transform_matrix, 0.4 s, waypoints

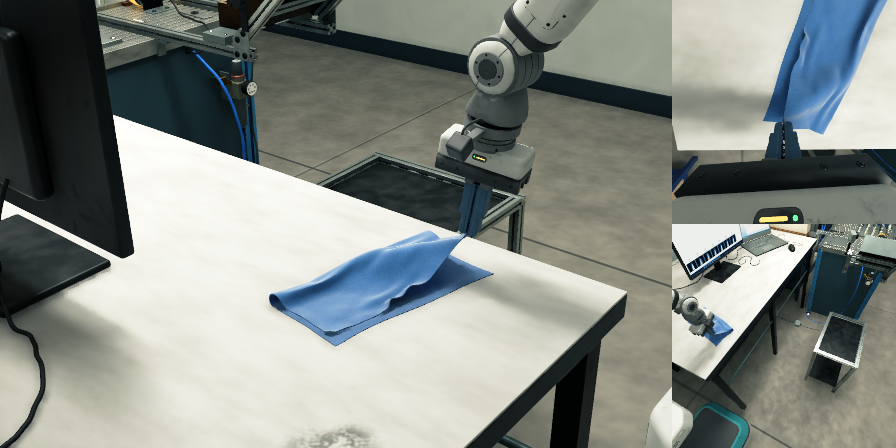R 486 20 74, 15 4 -99, 97 20 15, 2. Camera -68 900 616, 59 -66 -46, -76 -65 -3
matrix: -0.198 0.969 0.151 0.486 0.980 0.195 0.035 0.020 0.005 0.155 -0.988 0.074; gripper: 0.002

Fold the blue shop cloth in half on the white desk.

matrix: -0.130 0.969 0.208 0.469 0.991 0.126 0.034 0.007 0.006 0.211 -0.978 0.027
